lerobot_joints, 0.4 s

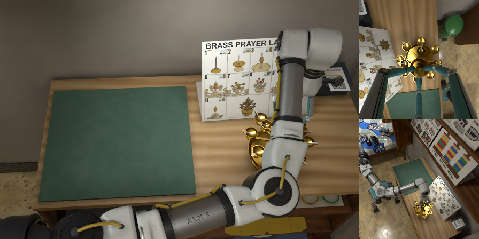R joints 81 81 -60 71 81 -107 -154, 435 -752 259, 0 0 -100, -79 61 0, 25, tips 0 -19 199, 17 10 199, -16 9 199. Torso joints 367. Base. Camera -172 -360 1183, 55 -6 -83, -7 -100 3
{"j1.pos": 81.0, "j2.pos": 80.8, "j3.pos": -60.3, "j4.pos": 70.6, "j5.pos": 81.4, "j6.pos": -107.3, "j7.pos": -154.3, "grip.pos": 14, "thumb_x.pos": 0.0, "thumb_y.pos": -18.8, "thumb_z.pos": 199.3, "index_x.pos": 16.8, "index_y.pos": 9.9, "index_z.pos": 199.3, "middle_x.pos": -16.3, "middle_y.pos": 9.5, "middle_z.pos": 199.0, "t1.pos": 366.8, "forward.pos": 0.0, "left.pos": 0.0, "turn_left.pos": 0.0}

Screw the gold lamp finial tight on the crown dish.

{"j1.pos": 82.5, "j2.pos": 81.1, "j3.pos": -62.4, "j4.pos": 70.7, "j5.pos": 82.0, "j6.pos": -106.8, "j7.pos": -137.5, "grip.pos": 5, "thumb_x.pos": 0.0, "thumb_y.pos": -3.5, "thumb_z.pos": 194.1, "index_x.pos": -2.4, "index_y.pos": -1.8, "index_z.pos": 191.7, "middle_x.pos": 2.0, "middle_y.pos": -1.5, "middle_z.pos": 191.9, "t1.pos": 366.8, "forward.pos": 0.1, "left.pos": -0.1, "turn_left.pos": 0.0}
